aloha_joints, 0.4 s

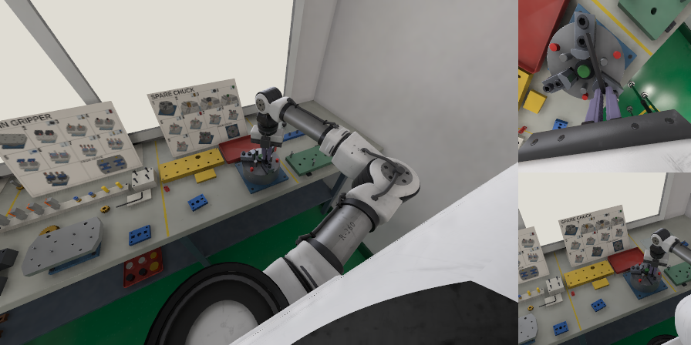R joints 82 94 -84 99 95 -95 58, 674 -277 997, 0 0 -100, -65 -76 0, 7. Torso joints 674. Base. Head -26 49. Camera 240 -34 1464, 60 -29 -75, -44 -90 0
[1.436, 1.643, -1.467, 1.734, 1.659, -1.666, 1.009, 0.06, 0.674, 0.000, 0.000, 0.000, -0.450, 0.849]

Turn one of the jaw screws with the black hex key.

[1.436, 1.664, -1.475, 1.727, 1.680, -1.653, 1.351, 0.00, 0.671, 0.000, 0.000, 0.000, -0.450, 0.849]
